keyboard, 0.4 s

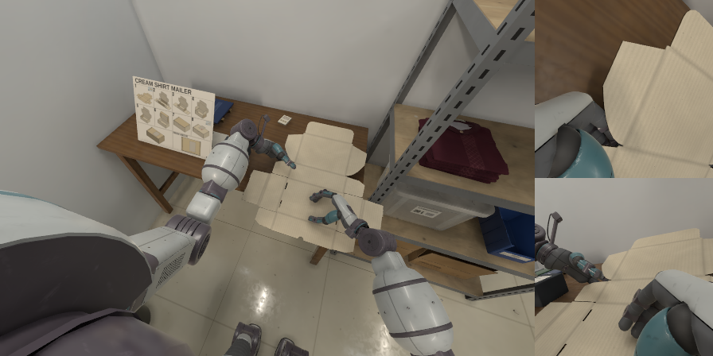R 181 726 390, -70 65 28, 20 -20 96, 58, tips 21 18 154, 30 97 155, 8 97 153. L 109 693 579, 74 28 -61, -21 -77 -61, 49, tips 22 -23 154, 30 -94 155, 6 -92 154. Base. Camera 756, 0 80 59, 100 0 0

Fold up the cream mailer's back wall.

R> d1 f2 w4 k11 e1 j7 x1 thumb 1 1 0 middle 0 0 1 L> f1 x1
